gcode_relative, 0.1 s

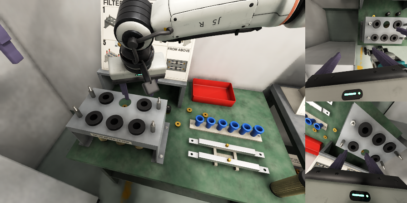R 466 67 259, 31 9 -95, -26 97 0, 70. L 402 388 428, 0 0 -100, 0 -100 0, 128. Base. Head 3 49. Camera 148 4 592, 65 4 -76, 5 -100 0

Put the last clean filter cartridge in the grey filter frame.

M100 (base) 0.0 0.0 -3.6
